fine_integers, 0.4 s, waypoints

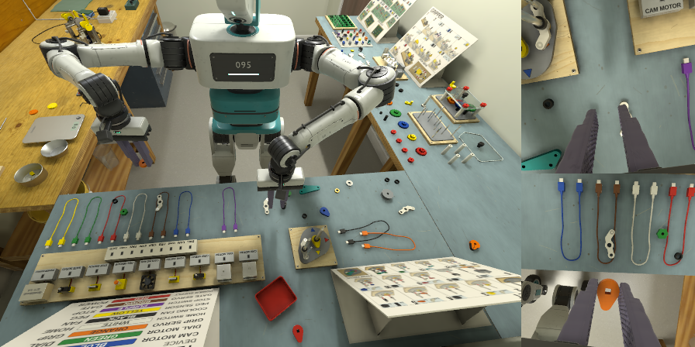R 389 -320 197, 0 0 -100, -3 -100 0, 28. L 491 104 97, 0 1 -100, 4 -100 -1, 27. Base. Camera 865 25 782, -59 4 -81, 3 100 2
38929,-32001,19690,-31393,545,25,2753,49142,10437,9749,-31316,-642,-79,2739,0,0,0

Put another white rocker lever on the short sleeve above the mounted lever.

38925,-32021,19676,-31390,544,18,80,44977,7759,3762,-31351,-1665,50,2739,9,7,2
